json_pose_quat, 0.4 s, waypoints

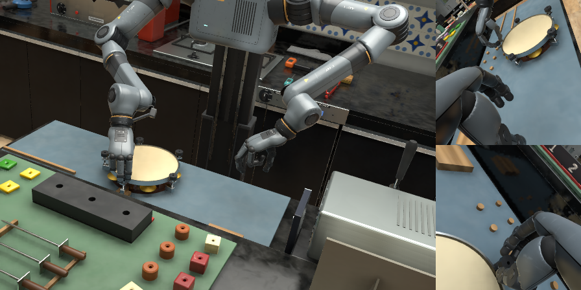R 590 -119 80, -2 1 -100, 91 41 -1, 18, tips 16 29 123, 25 62 125, 6 65 124, -14 43 57. L 455 222 141, 0 0 -100, -45 89 1, 55, tips 16 -11 123, 27 -83 125, 6 -83 125, -13 -40 66. Base. Camera 1590 373 815, -85 -20 -48, -30 94 14
{"right": {"position": [0.590, -0.119, 0.080], "rotation": [0.010, -0.541, -0.841, 0.003], "gripper": 0.018, "thumb": [0.016, 0.029, 0.123], "index": [0.025, 0.062, 0.125], "middle": [0.006, 0.065, 0.124], "ring": [-0.014, 0.043, 0.057]}, "left": {"position": [0.455, 0.222, 0.141], "rotation": [0.002, 0.230, -0.973, -0.003], "gripper": 0.055, "thumb": [0.016, -0.011, 0.123], "index": [0.027, -0.083, 0.125], "middle": [0.006, -0.083, 0.125], "ring": [-0.013, -0.040, 0.066]}, "base": [0.000, 0.000, 0.000]}

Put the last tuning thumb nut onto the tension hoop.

{"right": {"position": [0.594, -0.118, 0.080], "rotation": [0.004, -0.859, -0.512, 0.002], "gripper": 0.003, "thumb": [0.018, 0.039, 0.121], "index": [0.025, 0.061, 0.124], "middle": [0.006, 0.060, 0.123], "ring": [-0.013, 0.043, 0.057]}, "left": {"position": [0.455, 0.223, 0.141], "gripper": 0.056, "thumb": [0.017, -0.011, 0.123], "ring": [-0.013, -0.041, 0.066]}}
